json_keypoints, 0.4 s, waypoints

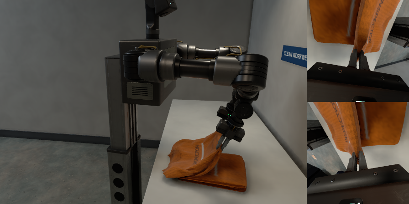R 388 -92 189, -38 0 -93, 93 1 -38, 7. L 387 102 189, -38 0 -93, -93 -1 38, 7. Base. Camera 357 -1036 684, -27 92 -30, 96 28 -1
{"right": {"points": [433.6, -91.5, 299.9, 375.6, -91.7, 194.0, 400.9, -91.5, 183.6]}, "left": {"points": [432.6, 101.9, 300.4, 374.6, 102.1, 194.4, 400.0, 102.2, 184.0]}, "base": [0.0, 0.0, 0.000]}

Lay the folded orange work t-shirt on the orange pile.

{"right": {"points": [518.3, -90.6, 217.0, 454.5, -91.0, 114.5, 479.2, -91.0, 102.7]}, "left": {"points": [517.1, 103.0, 217.9, 453.1, 102.7, 115.5, 477.7, 102.8, 103.8]}, "base": [0.2, 0.0, 0.000]}
